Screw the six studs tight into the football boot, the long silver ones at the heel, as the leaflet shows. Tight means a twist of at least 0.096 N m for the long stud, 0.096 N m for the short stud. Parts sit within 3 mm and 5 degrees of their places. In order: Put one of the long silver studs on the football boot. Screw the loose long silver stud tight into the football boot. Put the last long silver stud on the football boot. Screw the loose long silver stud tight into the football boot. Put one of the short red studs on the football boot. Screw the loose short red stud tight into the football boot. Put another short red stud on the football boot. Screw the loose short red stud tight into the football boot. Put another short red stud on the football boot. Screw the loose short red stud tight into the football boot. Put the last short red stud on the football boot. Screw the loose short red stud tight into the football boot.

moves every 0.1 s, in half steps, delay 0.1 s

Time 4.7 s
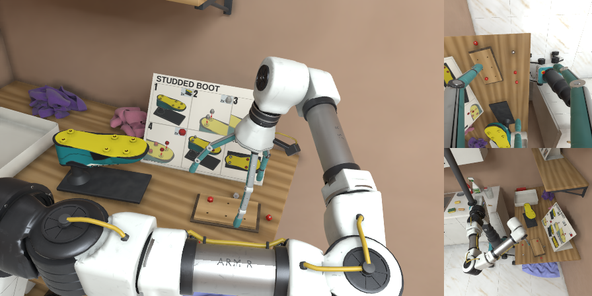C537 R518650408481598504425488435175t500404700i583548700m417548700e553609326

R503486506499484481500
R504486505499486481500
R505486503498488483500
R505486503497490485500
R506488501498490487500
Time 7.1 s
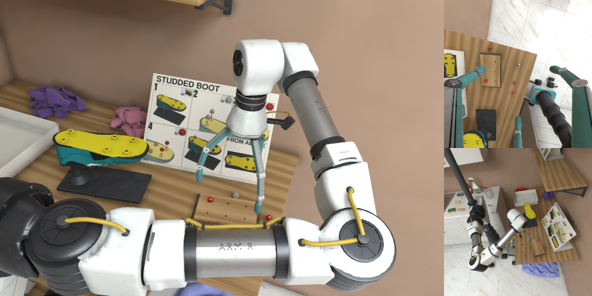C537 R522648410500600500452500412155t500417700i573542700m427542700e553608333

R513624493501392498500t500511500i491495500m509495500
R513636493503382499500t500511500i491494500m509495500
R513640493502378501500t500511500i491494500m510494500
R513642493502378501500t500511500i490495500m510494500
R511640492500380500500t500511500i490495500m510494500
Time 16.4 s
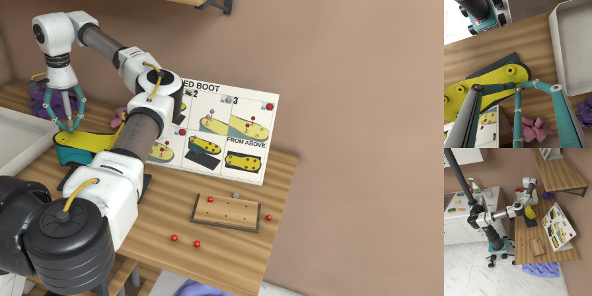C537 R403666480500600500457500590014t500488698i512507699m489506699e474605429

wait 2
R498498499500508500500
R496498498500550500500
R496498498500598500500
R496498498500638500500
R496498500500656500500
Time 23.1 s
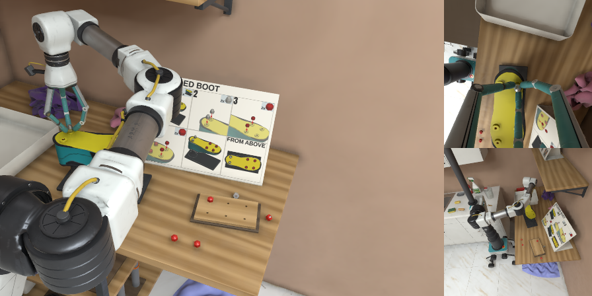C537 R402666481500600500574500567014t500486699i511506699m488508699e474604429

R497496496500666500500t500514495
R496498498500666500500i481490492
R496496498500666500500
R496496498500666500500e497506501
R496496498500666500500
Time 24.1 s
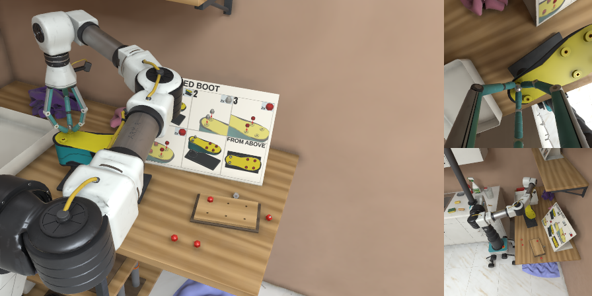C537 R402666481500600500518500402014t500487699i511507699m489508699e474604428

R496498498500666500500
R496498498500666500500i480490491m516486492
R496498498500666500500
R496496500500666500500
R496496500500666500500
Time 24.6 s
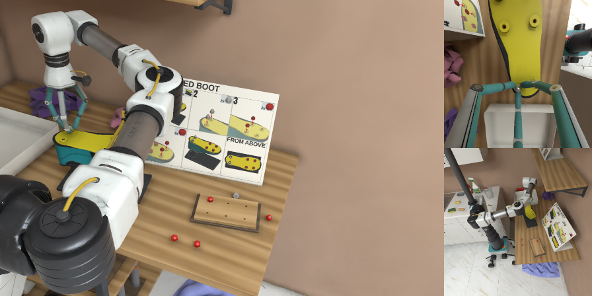C537 R402666480500600500413500451014t500486699i511506699m488507699e474603428

R496496500500650500500t500511496i485493494m513490494
R497496501500568500500t500504499i495498498m504497498
R498496499500472500500t500499500i501500500m500501500
R498496499500392500500t500499500i501501500m499501500
R498498499500354500500t500499500i501501500m498501500
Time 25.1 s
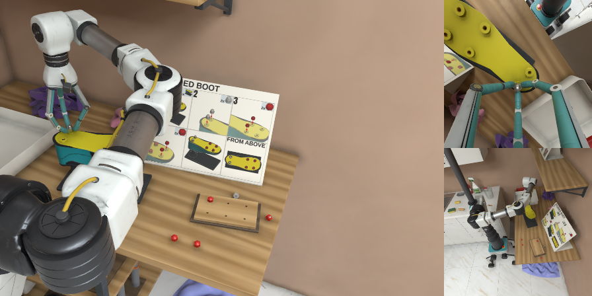C537 R402666480500600500402500482018t500484699i513508699m487508699e474603428

R498498499500340500500t500498500i501501500m498501500
R498498499500336500500t500497500i503501500m497502500
R498498499500334500500m498501500
R496500498500334500500t500499500i502501500m498501500
R497500496501334498500t500499500i502501500
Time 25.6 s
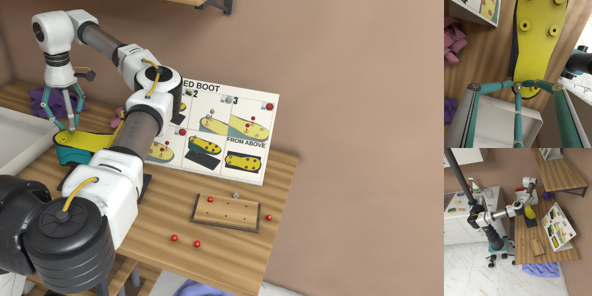C537 R402666481500600500471500404025t500481699i516509699m484510699e474604428

R499500497501334498500m498501500
R499498497500334500500
R499498497500334500500t500499500i501501500
R498498499500334500500
R496498498500334500500
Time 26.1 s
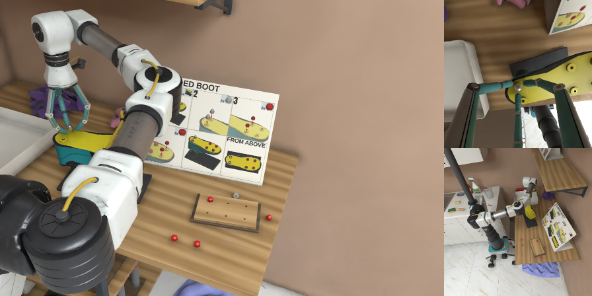C537 R402666481500600500573500432029t500479699i518510699m482511699e474604428

R496498498500334500500
R496498498500332500500
R498498499500332500500
R498498499500334500500
R498498499500334500500
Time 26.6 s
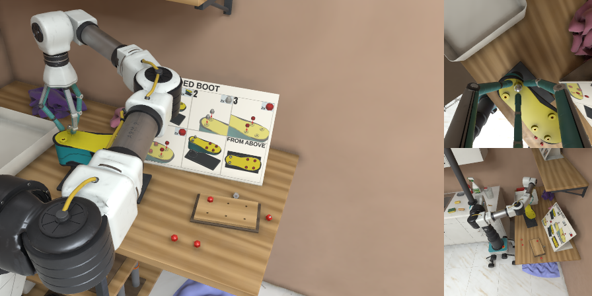C537 R402666481500600500593500537029t500479699i518511699m482511699e474604428

R496498498500334500500
R496498498500334500500
R496498498500334500500t500502500i498499500m501499500
R498500499500334500500t500504500i494496500m506496500
R498500499500342500500i497498500m503498500
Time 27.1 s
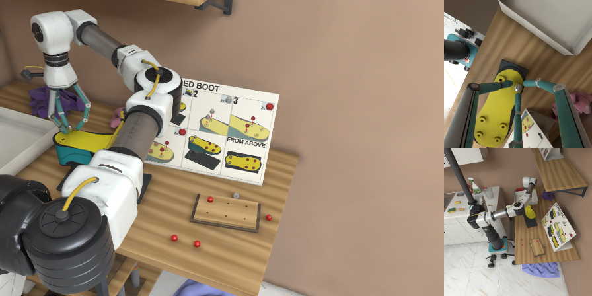C537 R402666480500600500518500598027t500480699i517510699m483510699e474604428

R498500499500384500500t500504500i496498500m503498500
R496498498500432500500t500504500i496498500m503498500
Rt500504500
Rt500503499i497498499m504498499
Rt500509496i490493495m512494495
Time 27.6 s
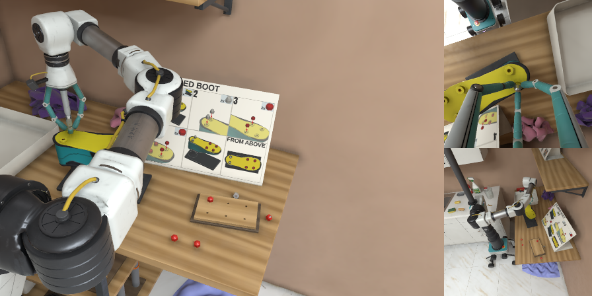C537 R402666480500600500457500590017t500485700i512508700m487507700e474605428

Rt500515494i482488491m519490491
R498498499500508500500t500515494i482488491m520489491
R499496497500550500500m519490492
R499496497500598500500i483488492
R497496496500636500500t500514495
R496496498500656500500i481489492m517488492
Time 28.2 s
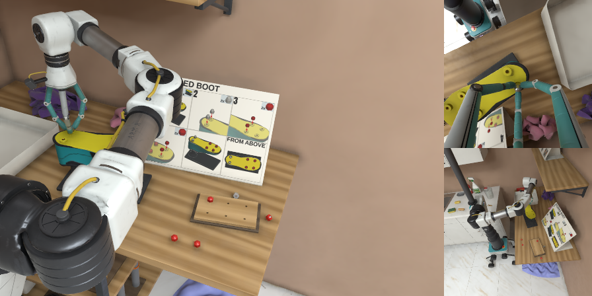C537 R402666480500600500485500599014t500486698i512506699m489508698e474605428

R496496498500662500500
R496496498500666500500
R496496498500666500500
R496496498500666500500e497506501
R496496498500666500500
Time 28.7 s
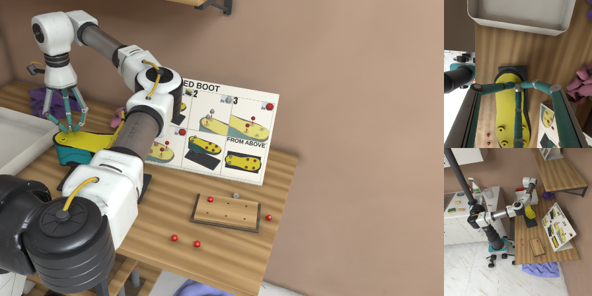C537 R402666481500600500581500558014t500486698i511506699m489508698e474604428

R496496498500666500500
R496496498500666500500
R496496498500666500500m517487492
R496496498500666500500
R496496500500666500500
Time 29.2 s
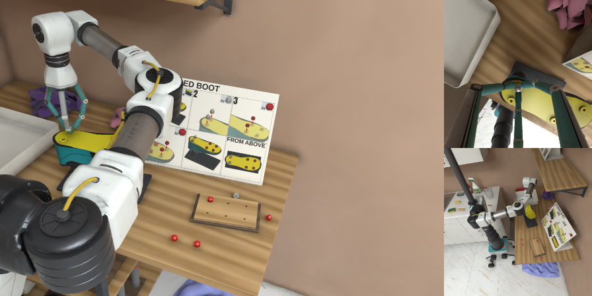C537 R402666481500600500588500453014t500486698i511507699m489507698e474605428

R496496500500668500500
R496496500500668500500
R496498498500668500500
R496498498500666500500
R496498498500666500500
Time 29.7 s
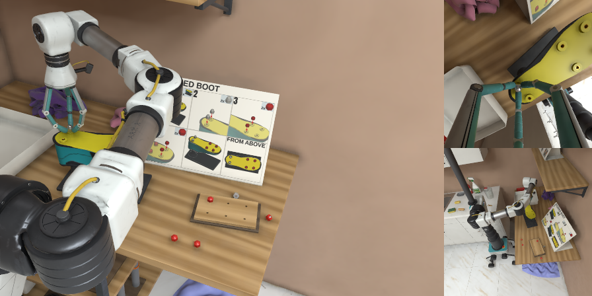C537 R402666481500600500495500400014t500486698i512507699m489507698e474604428

R498496499500666500500i480490491m516486492
R498496499500666500500
R498496499500666500500
R498496499498666499500
R498496499498650499500t500510497i485492494m513490494
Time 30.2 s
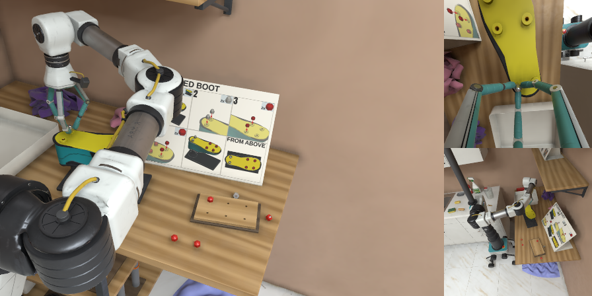C537 R402666480500600500413500451014t500486698i511507699m489507698e474604428

R498496499500568500500t500503499i495497498m504497498
R498498499500470500500t500499500i501500500m499500500
R498498499500392500500t500499500i501501500m499500500
R498498499500354500500t500499500i501501500m499501500
R496498498500340500500t500498500i502500500m499501500
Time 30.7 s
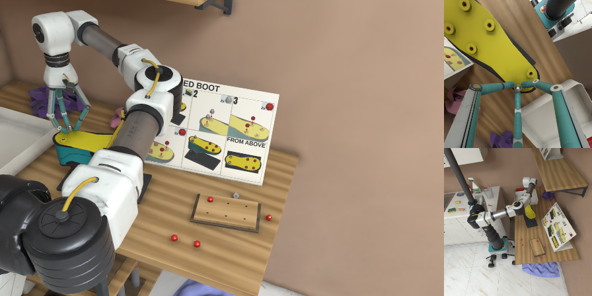C537 R402666480500600500402500482018t500484698i513508699m487507699e474603428

R496498498500336500500t500497500i502500500m498502500
R496498498500334500500t500499500
R496498498502334501500t500499500i502502500m498501500
R497500496502334501500t500498500i502502500m498501500
R497498496502334501500t500498501
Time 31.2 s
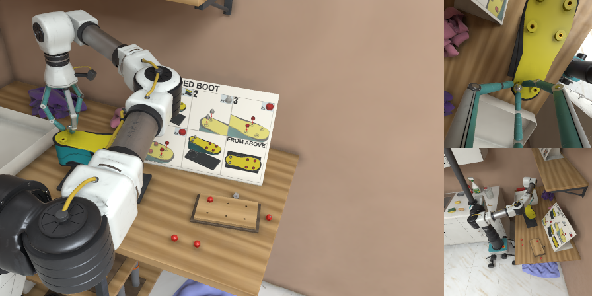C537 R402666481500600499482499402024t500482699i516510699m484509699e474604428

R499498497501334498500i501500501m498501501
R498498499501334498500t500499501
R498498499501334498500i501500500
R496498498500334500500
R496498498500334500500
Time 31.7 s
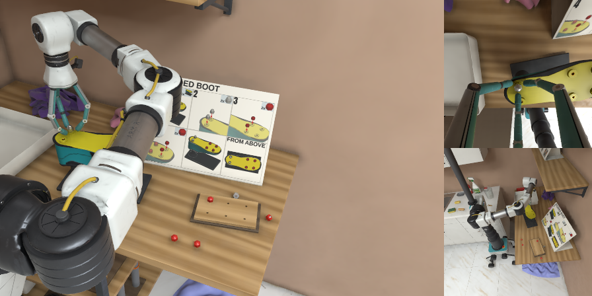C537 R402666481500600500573500432029t500479700i518510700m482511700e474604428

R496498498500334500500
R498498499500334500500
R498498499500332500500
R498498499500332500500
R498498499500334500500
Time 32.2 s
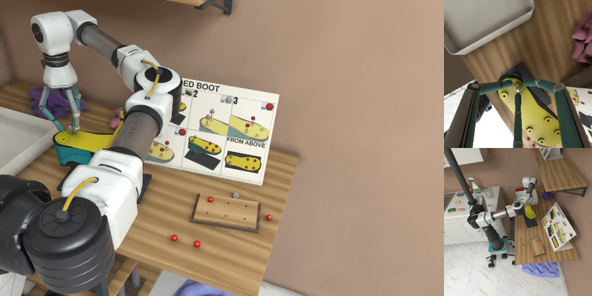C537 R402666481500600500593500537029t500479700i518510699m482511700e474604428

R498498499500334500500
R498498499500334500500t500504500i498499500m503498500
R496498498500334500500t500506500i496498500m505497500
R496498498500342500500t500506500i496498500m505497500
R496498498500384500500t500505500i496498500m505497500
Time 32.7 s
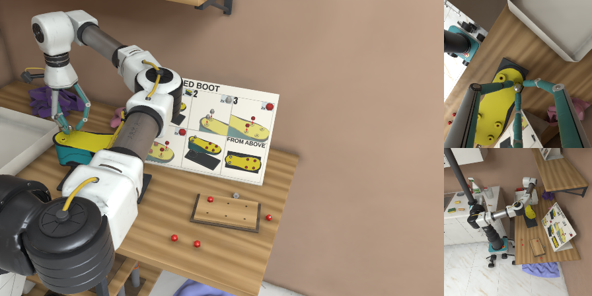C537 R402666481500600500496500600021t500484700i515509699m486508700e474605428

R498498499500432500500t500501499i496498500
Rt500505498i497498499m505497498
Rt500511496i490494496m513494495
Rt500514495i487492494m516493493
R496498498t500513496m515493494
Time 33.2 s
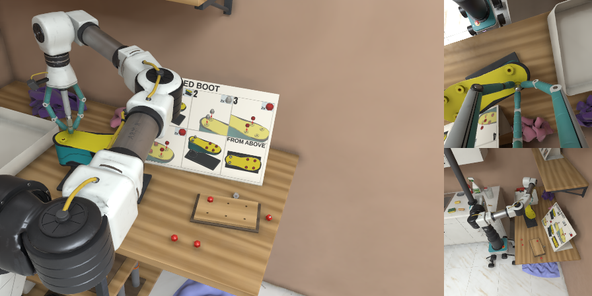C537 R402666480500600500457500590015t500486699i512507699m488506699e474605428

R496498498500508500500t500515495i485490493m518491492
R496498498500550500500t500516494i483489492m520490491
R496498498500598500500t500512496i488492495m514493494
R496498498500636500500i488493495
R496498498500656500500i487494495
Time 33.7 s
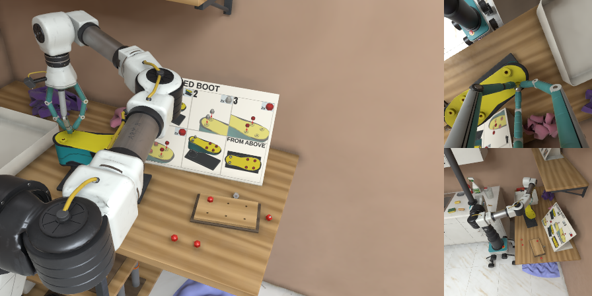C537 R402666480500600500485500599014t500487699i513506699m489507699e474605428

R496498498500662500500i485494495m514490494
R496498498498666499500t500514496i483492494m517489493
R498498499498666499500t500515495i482491493m519488492e497506501
R498498499500666500500t500516495i481490492m520487491e499508502
R498498499501666498500i480490492
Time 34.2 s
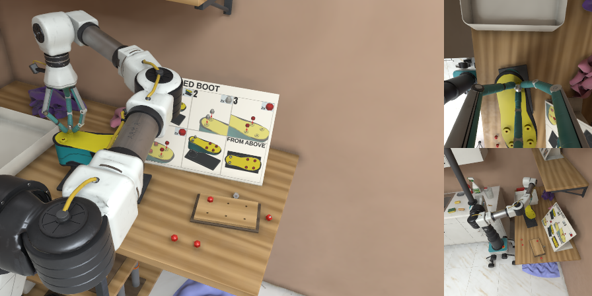C537 R402666480500600500581501559014t500487699i512507699m489507699e474604428

R498498499501666498500
R498498499500666500500
R498498499500666500500
R499498497500668500500
R499498497500668500500
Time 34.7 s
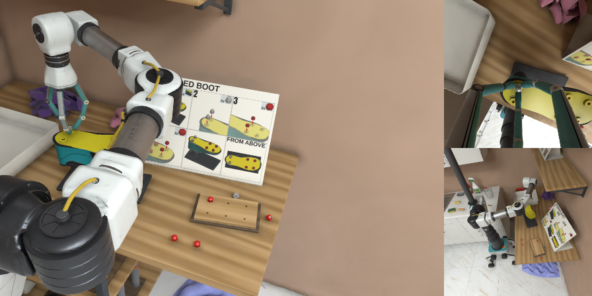C537 R402666481500600500582500443014t500487699i512507699m489507699e474605428

R496498498500666500500
R496498498500666500500
R496498498498666499500
R496498498498666499500
R496498498498666499500
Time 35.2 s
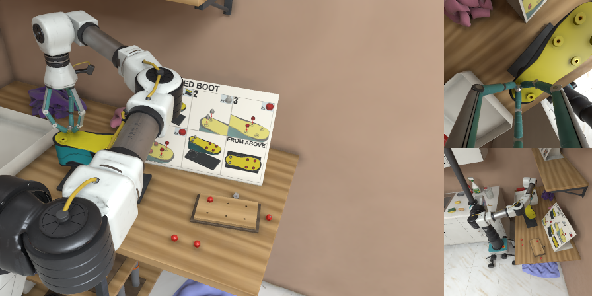C537 R402666481500600500495500400014t500487699i512507699m489507699e474604428

R496498498500666500500
R495496497500666500500
R496496498500666500500i479491491m519486491
R496496498500668500500
R496496498500652500500t500512496i484494494m514490494
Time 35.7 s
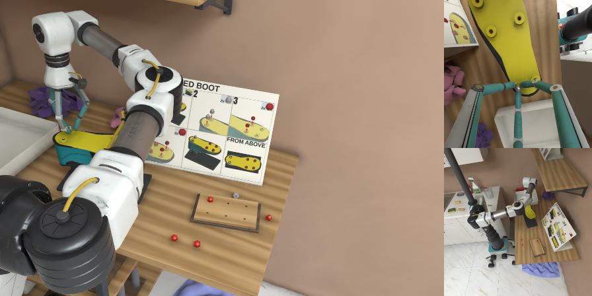C537 R403666480500600500404500471014t500487699i512507699m489507699e474603428

R496496498500570500500t500504498i495497498m505497498
R496496498500474500500t500499500i501500500m500501500
R496496498500396500500t500499500i501500500m499501500
R496498498500360500500t500499500i502501500m499501500
R499500497500346500500t500498500i502501500m498501500
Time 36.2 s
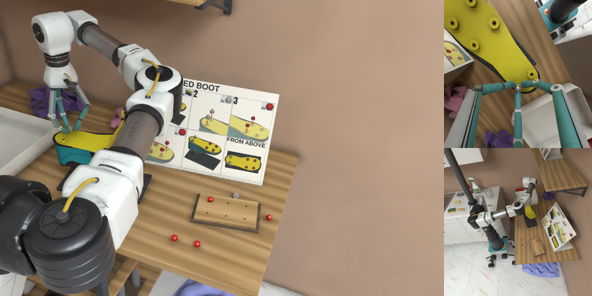C537 R402666480500600500407500464019t500484699i514508699m487508699e474603428

R498500499500342500500t500496500i504502500m496502500
R498500499501340498500t500496500m496502500
R498500499501340498500
R496500498501340498500
R497498496500340500500i500501500
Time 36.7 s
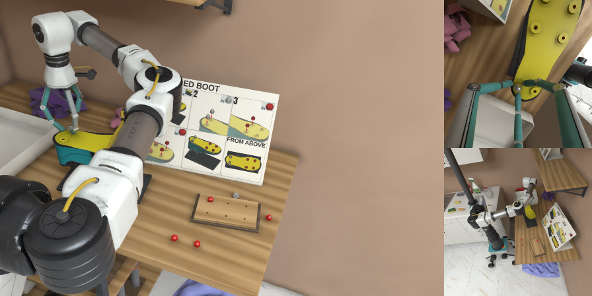C537 R402666481500600500476500403028t500480699i518510699m483510699e474604428

R497498496500340500500
R499498497500340500500
R498498499500340500500
R498498499500340500500
R498498499500340500500
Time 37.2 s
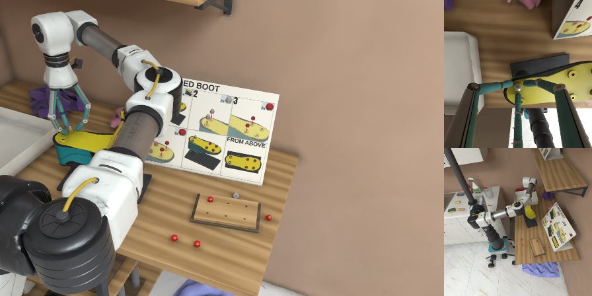C537 R402666481500600500574500433028t500480699i517510699m482510699e474604428

R496498498500340500500
R496498498500340500500
R496498498500340500500
R496498498500340500500
R496498498500340500500
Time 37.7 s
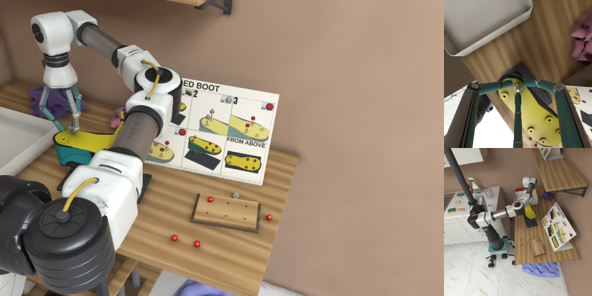C537 R402666480500600500590500544028t500480699i517510699m482510699e474604429

R496498498500340500500
R496498498500340500500t500503500i499499500m502499500
R498496499500340500500t500505500i497498500m504497500
R498496499500348500500t500505500
R498498499500388500500t500505500i497498500m504498500
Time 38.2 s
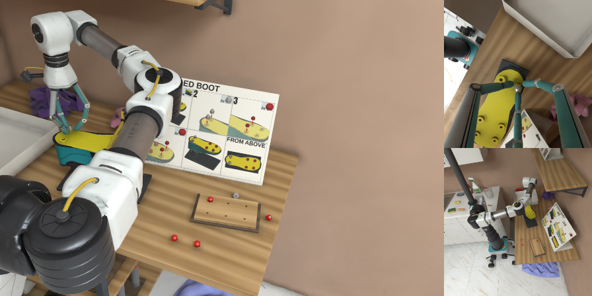C537 R402666480500600500504500600020t500484699i515509699m486508700e474605429

Rt500504500i497498500m504498500
R496498498500472500500t500499500i497498501m501500500
Rt500502499i500500501m502499499
Rt500508497i493496497m510495496
Rt500514496i487492494m516491494
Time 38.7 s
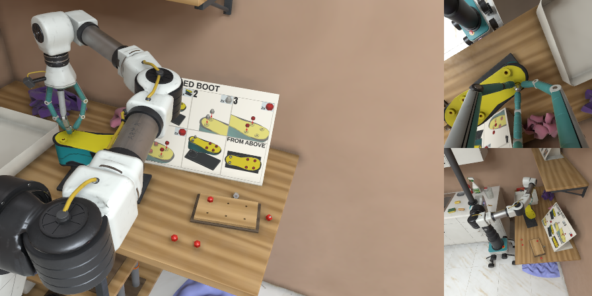C537 R402666480500600500476500597017t500485699i513507700m486507700e474605429

R496498498500508500500t500515495i485491493m518490493
R496498498500548500500t500516494i483490492m521488491
R496498498500594500500
R496498498500630500500i483491493m520488492
R498498499500646500500m521487491
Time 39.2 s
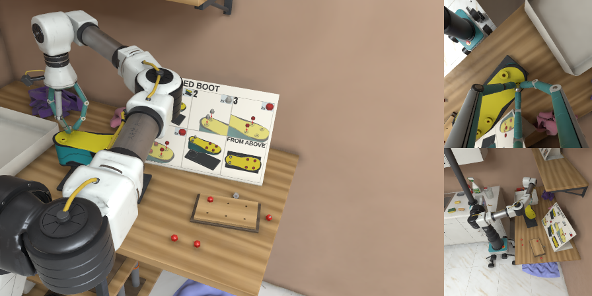C537 R402666480500600500514500599014t500487699i511506699m488508699e474605428

R498498499500652500500t500517494i480489492m522486490
R498498499500656500500t500519493i478488490m525484488
R498498499500656500500t500521492i475486488m528482486
R499498497500658500500t500522491i473485487m529482485
R499498497500656500500e499506502
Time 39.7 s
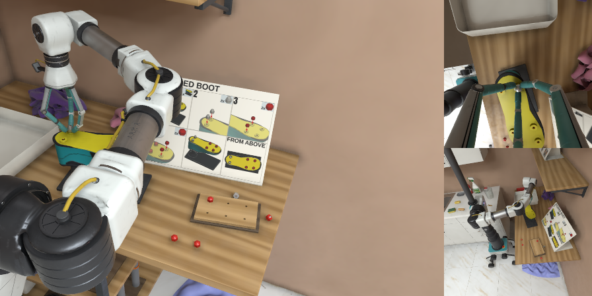C537 R402666481500600500592500539014t500488698i511506699m488507699e474604428

R499498497500656500500i473486487m528482486
R499498497500656500500t500523491i472486486m529481485
R499498497500658500500i471486486m529480485
R499498497498658499500
R497498496498658499500m530480485
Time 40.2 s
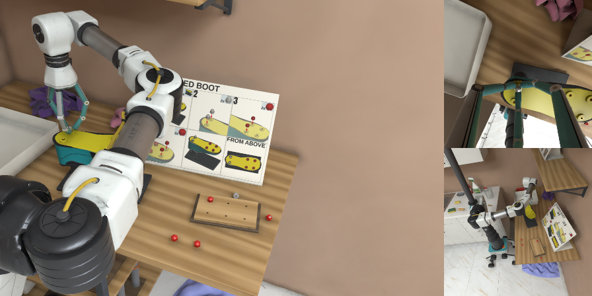C537 R402666481500600500585500447013t500488698i511506699m488507699e474605428

R497498496498656499500
R497496496500656500500
R497498496500656500500
R497498496500656500500
R497498496500656500500
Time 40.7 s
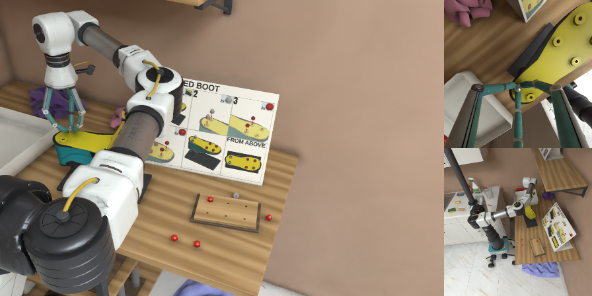C537 R403666481500600500486500401013t500488698i511506699m488507699e475604428

R495498497500656500500
R495498497500658500500
R495498497498654499500
R495498497498638499500
R496498498500616500500
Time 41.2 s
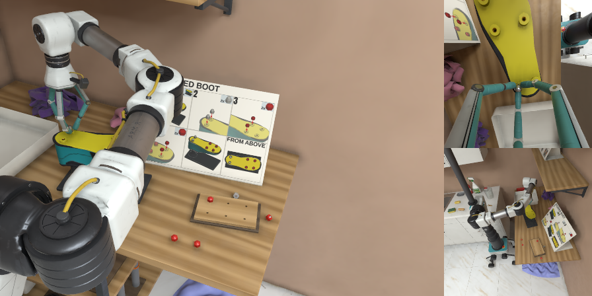C537 R403667480500600500408500462013t500488698i512505699m489508699e474603428

R496498498500590500500i470488487m528478485
R496496498500568500500i469490487m526477485
R496496498500544500500i468493487m524475486
Rt500522491i468495487m522474486
hold
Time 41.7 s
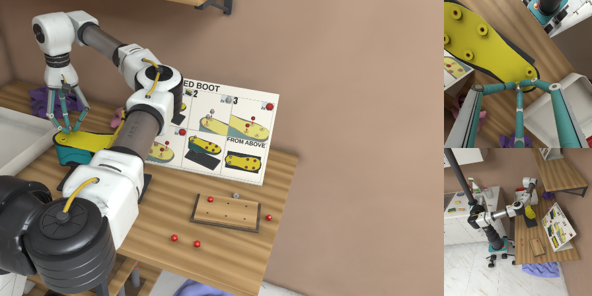C537 R403666481500600500400500505013t500488698i513503699m491510699e474603428

Ri468496488m521473487
hold
Ri467497487m521472486
R496498498t500517494i475498491m516479490
Rt500506498i491499497m506493497
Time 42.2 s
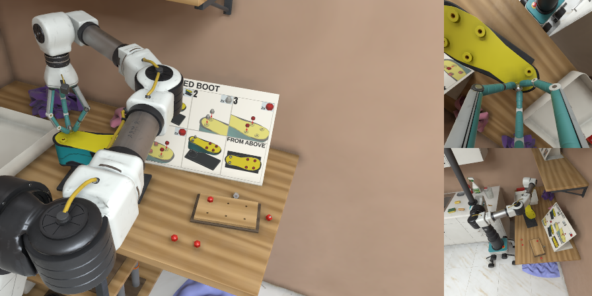C537 R403666481500600500400500507013t500488698i513503699m491509699e474603428

Rt500499500i501500500m500501500
Rt500499500m499501500
Rt500499500i501501500m498500500
Rt500499500i501502500m498500500
Rt500496500i503504500m495501500
Rt500494500i502504500m495501500
Rt500496500i501504500m495500500
Rm497499500
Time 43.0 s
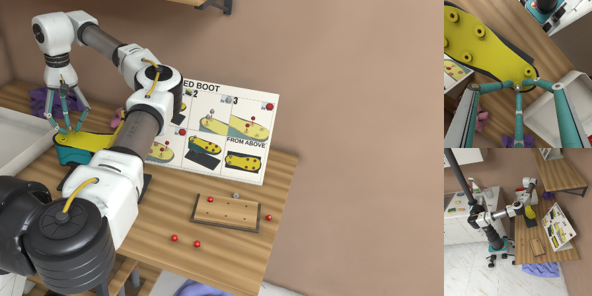C537 R402666480500600500400500508028t500479699i518508699m484512699e474603428

R498494499
R496478498500496500500i500501500
R499462497498490499500t500498500i502502500m498501500
R519462494498484499500
R542472493498480499500
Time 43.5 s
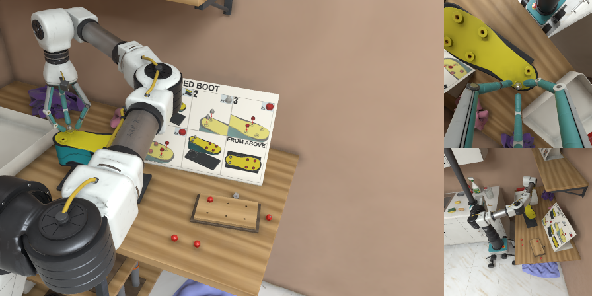C537 R403662480500600500400500504032t500478699i519511699m481512699e474601428

R573484491497476501500
R596488490497472501500
R615492488497466501500
R628494489497464501500
R640496488497460501500
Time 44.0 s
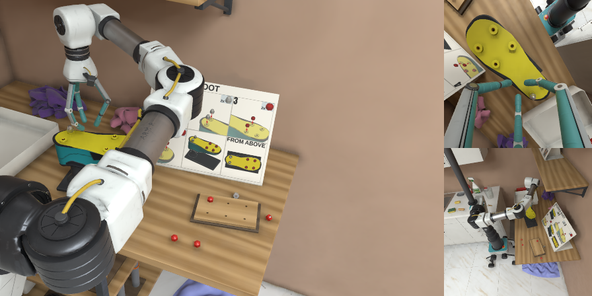C537 R421660479499600498401499484033t500477699i520511699m480512699e490601424

R646498489496458500500
R655500489496454500500
R664504490495452502500
R670506486496450503500
R677510483496448503500
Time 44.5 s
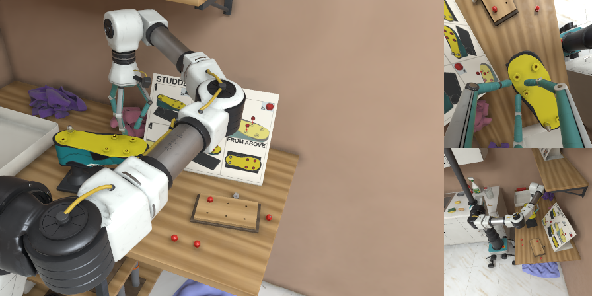C537 R453661477499600496411497455033t500477699i520511699m480512699e510603413

R679514482496448503500
R682520481496446503500
R681526483496446503500
R679534482496446503500
R673544481496448503500
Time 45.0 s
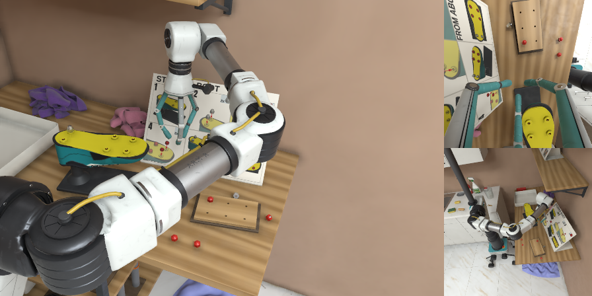C537 R488665474498600493432493427033t500477699i520511699m480512699e527607399

R664554481496450503500
R653568481496452503500
R638580483496452503500
R617590485498454504500
R595598487498458504500
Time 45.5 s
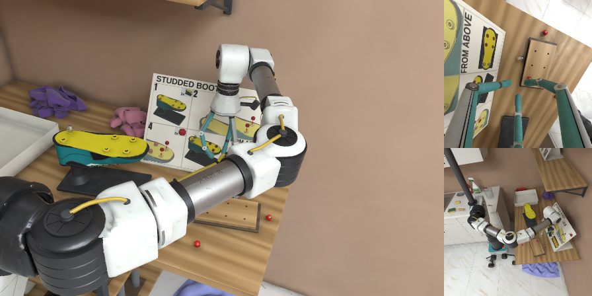C537 R518679471498599489460490409033t500477699i520511699m480512699e535613390

R569602489498462504500
R549602492499466502500
R529594493499470502500
R514582494499474502500
R505556496
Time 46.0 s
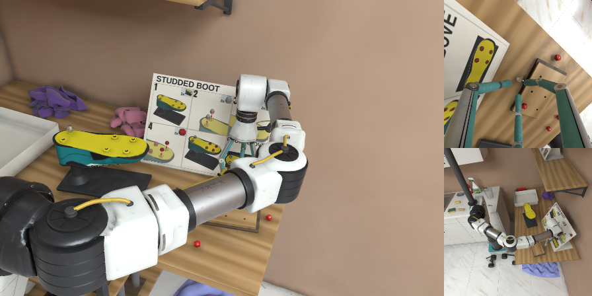C537 R529699469498599487482487402033t500477699i520511699m480512699e536621389

R499530497502490501500
hold
hold
hold
hold
